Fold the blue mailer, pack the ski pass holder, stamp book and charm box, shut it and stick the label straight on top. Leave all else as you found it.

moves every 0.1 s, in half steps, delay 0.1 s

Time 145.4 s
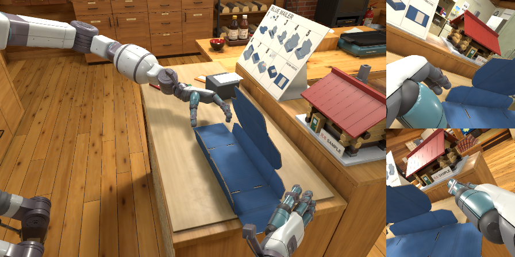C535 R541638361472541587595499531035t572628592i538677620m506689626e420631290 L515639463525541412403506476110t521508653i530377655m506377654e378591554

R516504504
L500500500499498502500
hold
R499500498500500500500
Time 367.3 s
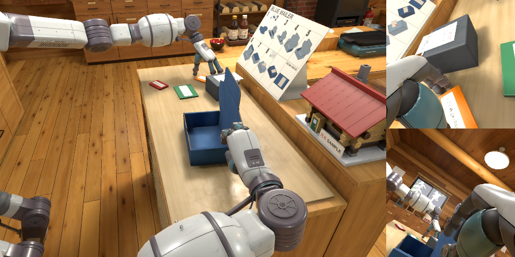C535 R522612387486557581490418556014t521541653i530575655m506576655e435614288 L513646573499600501423499564115t521510653i530374655m506375654e397587543

Lt500498500i500501500m500502500
Lt500494500i500505500m500505500
Lt500491500i500508500m500509500
Lt500490500i500509499m500512500
Lt500489500i500510499m500513500
Lt500495500i500504500m500506500
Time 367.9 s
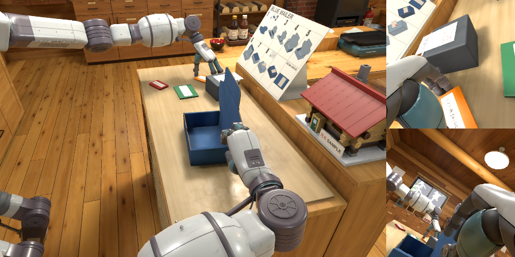C535 R522612387486557581490418556014t521541653i530575655m506576655e435614288 L513646572499600501423499564098t521501653i530383655m506381654e397587543

Lm500501501
Lt500492501i500503501
Lm500501500
Lt500492501i500505501m500503500
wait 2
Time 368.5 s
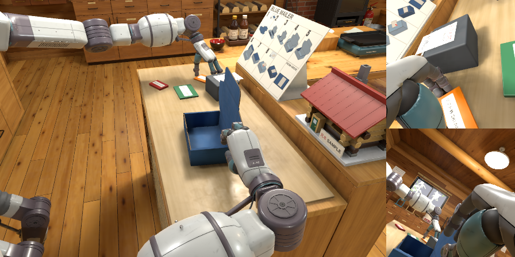C535 R522612387486557581490418556014t521541653i530575655m506576655e435614288 L513646572499600501423499564091t521497653i530386655m506385654e397587543

L500496500t501495500
L500488500
L496476501t501496500i500503500e489488514
L492468500t500496500i500503500m500502500
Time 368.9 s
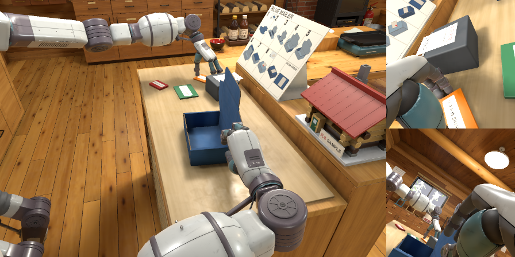C535 R522612387486557581490418556014t521541653i530575655m506576655e435614288 L513645572499600501423498564084t521492653i530389655m506387655e397587543

L490470501t500495500i500504500m500503500
L492482500t500502500i500498499m500501500
Li500500499m500503500
hold
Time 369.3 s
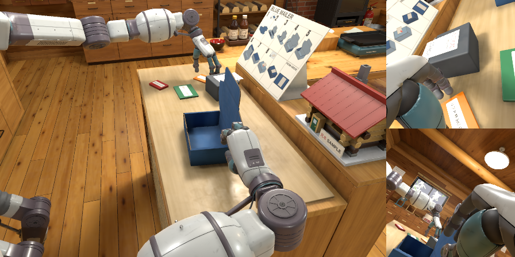C535 R522612387486557581490418556014t521541653i530575655m506576655e435614288 L511640573499600501423498564077t522488653i530392655m506390655e394585546

hold
hold
L501504502498500499500t500502500i500498500m500498500
L502508501t500506500i500494500m500494500
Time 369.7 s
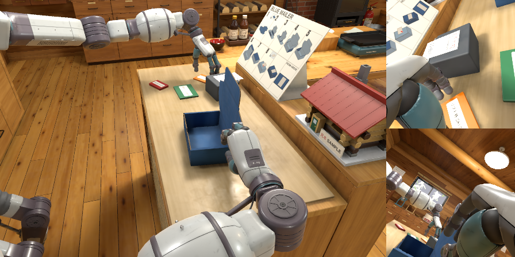C535 R522612387486557581490418556014t521541653i530575655m506576655e435614288 L511639573499600501423498564080t522492654i530392654m506392655e394585546

L504510501497500497500t500509500i500491500m500491500
L504510501t500511500i500490500m500489500
L501510502t500509500i500492500m500492500
L500508500
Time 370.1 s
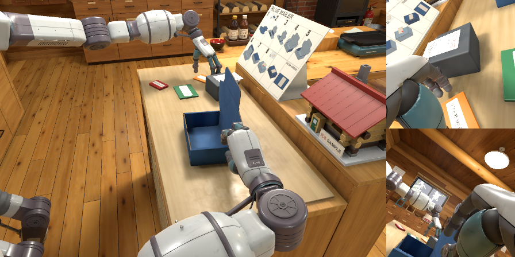C535 R522612387486557581490418556014t521541653i530575655m506576655e435614288 L512641573501600499423501564098t521501654i530383655m506383655e394586545

L500512500
L500518500
L500522500
L502522499
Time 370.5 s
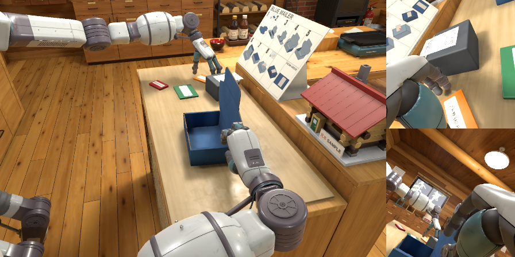C535 R522612387486557581490418556014t521541653i530575655m506576655e435614288 L512644573501600499423501564108t521506654i530378654m506379655e395587545

L502518499
L500512500
hold
hold
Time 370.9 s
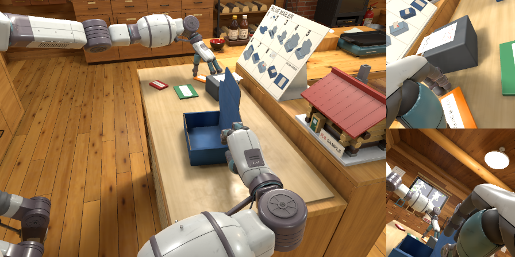C535 R522612387486557581490418556014t521541653i530575655m506576655e435614288 L512647573501600499423502564108t521506654i530378654m506379654e395588544

hold
L502508499t500498500i500504500m500504500
L502508499501500504500t500494500i500508500m500507500
Lt500491500i500505500m500505500
Lt500490500i500505500m500506501
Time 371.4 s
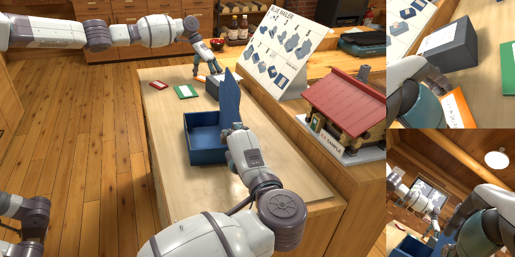C535 R522612387486557581490418556014t521541653i530575655m506576655e435614288 L513647573501600499423501564104t521505653i530382655m506380654e396588543

Lt500501500i500501500m500506501
hold
hold
hold
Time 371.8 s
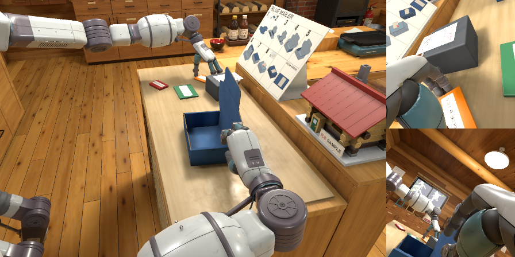C535 R522612387486557581490418556014t521541653i530575655m506576655e435614288 L513647572501600499423501564100t521503653i530385654m506382654e396588543

hold
L497506503
L497504503m500505500
L497500503
L498496501m500505500
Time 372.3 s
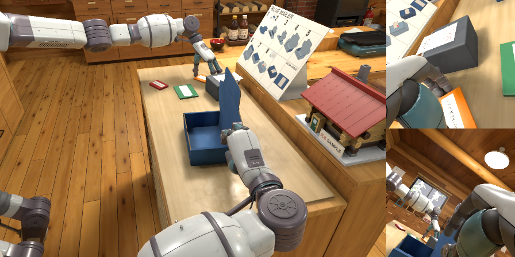C535 R522612387486557581490418556014t521541653i530575655m506576655e435614288 L512647573501600499423501564099t521504653i530385654m506385654e396588543

L500492500t500497500i500503500m500501500
L499486498t500493501i500505501m500501500
L499482498t500493501i500505501
L500480500t500493501i500505500m500502500
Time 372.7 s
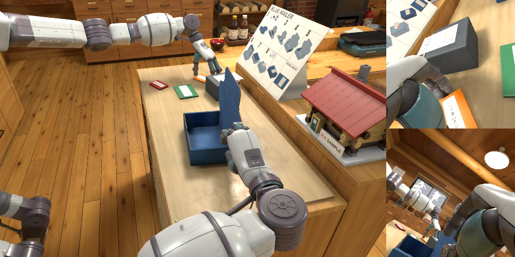C535 R522612387486557581490418556014t521541653i530575655m506576655e435614288 L512645573500600500423500564092t521500654i530389655m506387654e396587544

L500480500t500502499i500499499
L500482500t500501499i500499499
L500490500t500500499
L500496500t500497500
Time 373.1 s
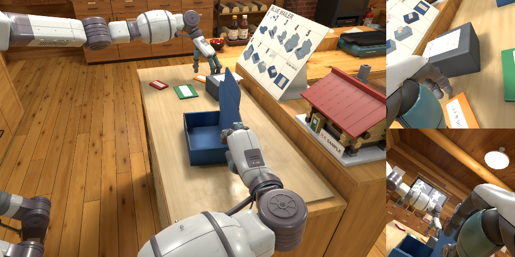C535 R522612387486557581490418556014t521541653i530575655m506576655e435614288 L512641573500600500423500564089t521498653i530390654m506389654e395586545

Li500502500m500502500
Lt500498500i500499500m500501500
Lt500501500i500497500m500498500
L499502502t500505500i500493500m500493500
L497504505499498498500t500509500i500491500m500490500
L498504507t500509500i500491500m500491500
